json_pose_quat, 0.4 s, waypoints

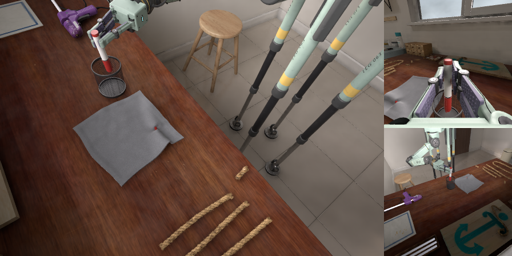R 679 332 932, 34 94 -10, 94 -34 0, 16. Camera 409 791 1312, 0 -54 -84, -98 -16 10
{"arm": {"position": [0.679, 0.332, 0.932], "rotation": [0.386, -0.606, -0.425, -0.551], "gripper": 0.016}}

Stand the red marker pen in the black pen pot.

{"arm": {"position": [0.680, 0.333, 0.894], "rotation": [0.370, -0.624, -0.438, -0.531], "gripper": 0.010}}
